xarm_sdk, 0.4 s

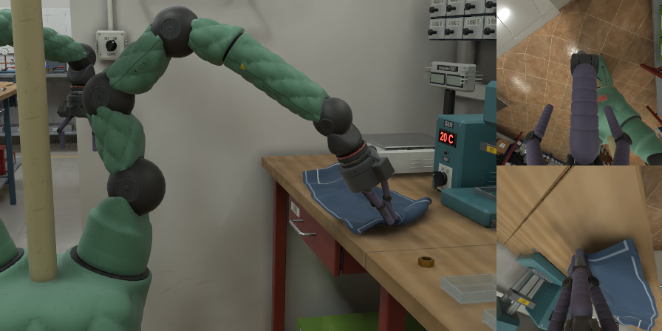R -73 -687 915, 0 -53 -85, 0 85 -53, 2. L 492 -49 974, 0 0 -100, 0 -100 0, 102. Camera -1183 -184 1269, 96 -18 -21, -18 -98 1
right.set_servo_cartesian([-72.6, -686.8, 914.9, -148.0, 0.3, -179.9])
right.set_gripper_position(17)
left.set_servo_cartesian([492.4, -49.3, 974.0, -179.9, 0.1, 0.0])
left.set_gripper_position(850)

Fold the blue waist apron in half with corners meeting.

right.set_servo_cartesian([-75.1, -686.0, 915.5, -148.0, 0.1, -180.0])
right.set_gripper_position(0)
left.set_servo_cartesian([492.8, -48.9, 974.1, -179.9, 0.1, 0.0])
